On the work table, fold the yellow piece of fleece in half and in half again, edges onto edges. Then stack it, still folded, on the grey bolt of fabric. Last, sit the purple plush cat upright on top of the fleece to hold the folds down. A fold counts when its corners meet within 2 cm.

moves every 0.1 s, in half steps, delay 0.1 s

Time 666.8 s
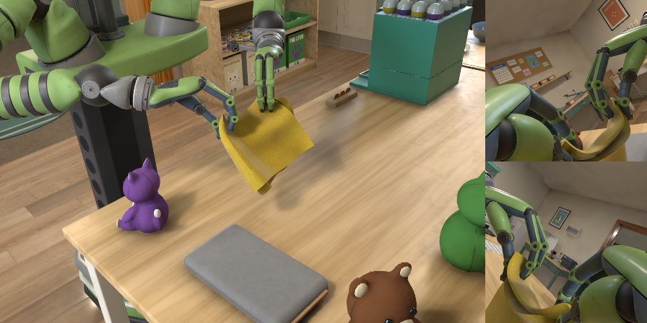C532 R485604447563577498577437497015t515526646i524555645m506555645e335578455 L507604468499578437500563578016t516477647i524446645m506445645e513498575

R507496446e518402477 L509496450
R507496446e522420482 L509496450
R508494434e519490493 L510498440
R512494424e525560503 L512496429
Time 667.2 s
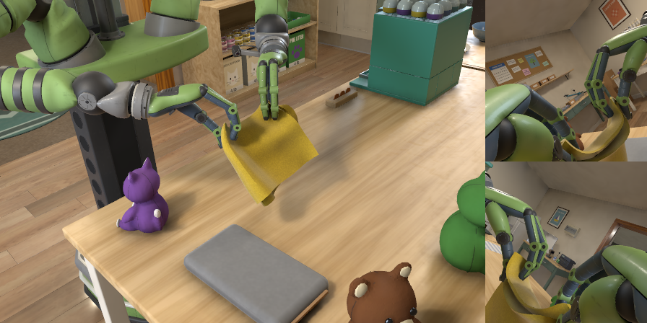C532 R486604438563578498577437497015t515525646i524555645m506555645e338566452 L509604459499577437500563577016t516477647i524446645m506445645e512501571

R511496415e531596509 L512496417
R512496403e544596510 L515496403
R512496391e557582509 L516496391
R511498382e567564505 L513496381498496497500
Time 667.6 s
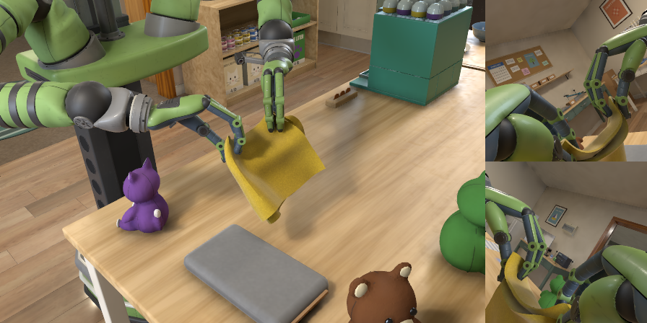C532 R489604422563577498577437497015t515525646i524555645m506555645e344581453 L511604444499578437501563578016t516477647i524446645m506445645e510508564

R508498377497502499500e572544502 L511496378495494496500
R505498376497504499500e574526498 L505498376492490495500
R502498376496506500500e579512495 L504498377492490495500
R502498376 L502498376492488495500
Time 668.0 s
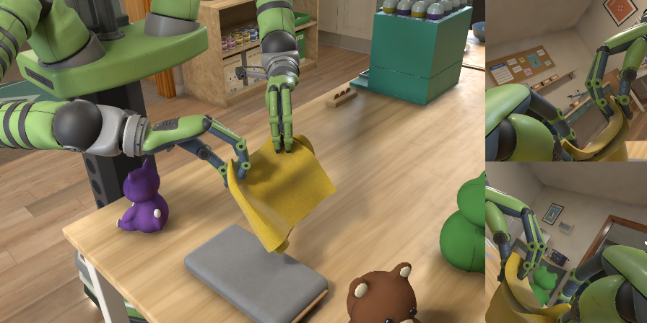C532 R490604404563577497577436496015t515525646i524556645m506555645e353586454 L512604426502576435499565576016t516477647i524446645m506445645e506516556

R502498376496506500500 L502498376492490495500
R502498379 L503498380492488495500
R500502387 L499500390492490495500
R484520425 L484520425496498498500
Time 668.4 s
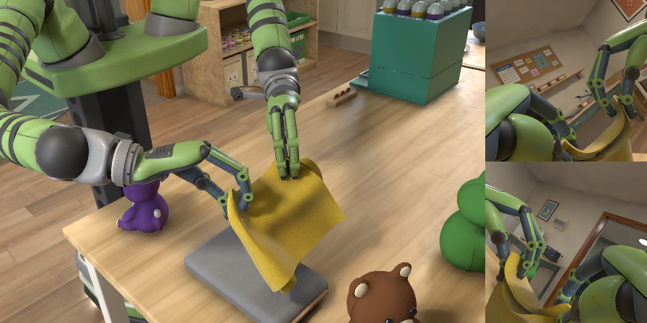C532 R490604381563577495577436496015t515525646i524556645m506555645e372584452 L513605403508574433496568574016t515477647i524446645m506445645e496536542

R464544468500500500500 L466542469503506501500
R445568513501496502500 L455564514508512505500
R438578544503494501500e439568519 L447576543511516507500
R439588557 L444586558510514505500
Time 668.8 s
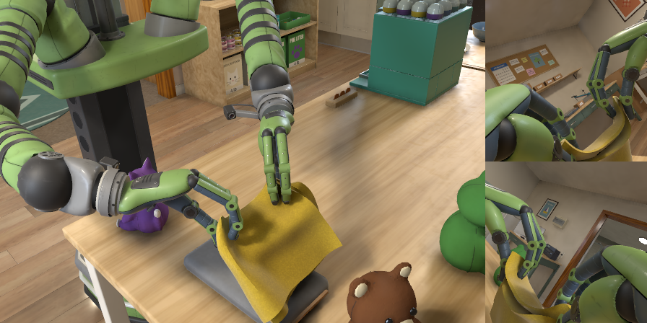C532 R484613379563577496577437496015t515526646i524556645m506555645e370588454 L506614400503576435499565576016t515477647i524446645m506445645e495544540

R443594559 L445594563
R450600555 L451600557
R455600549 L456604551
R467592537 L469592538
